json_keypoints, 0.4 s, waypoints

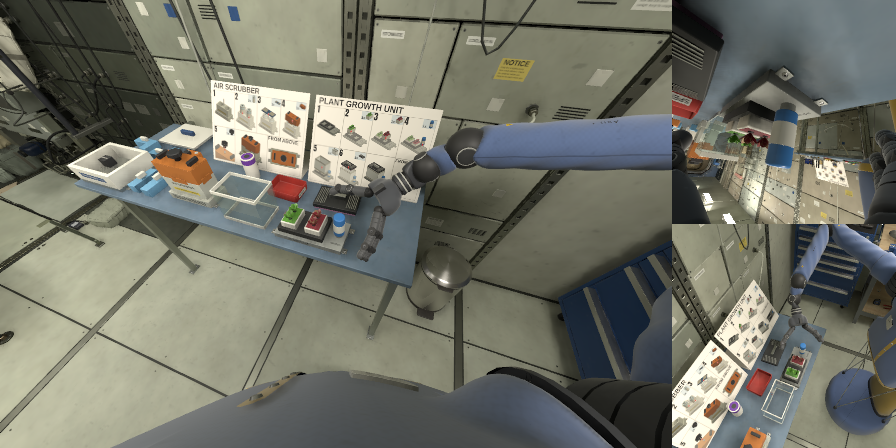R 550 -39 77, -21 80 -57, -94 -33 -12, 152, tips 0 -118 158, 15 117 161, -15 118 161. Camera 132 -8 576, 64 -1 -77, -2 -100 0
{"arm": {"points": [575.3, -134.7, 144.8, 630.9, -10.6, 86.9, 469.7, -67.8, 66.1], "thumb": [0.0, -118.2, 157.5], "index": [15.2, 117.5, 161.0], "middle": [-15.2, 117.5, 161.4]}}

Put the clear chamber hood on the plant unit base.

{"arm": {"points": [578.3, -139.8, 165.8, 633.1, -16.3, 106.1, 473.5, -76.8, 82.9], "thumb": [0.0, -105.8, 167.9], "index": [15.2, 104.8, 169.4], "middle": [-15.2, 105.5, 168.7]}}
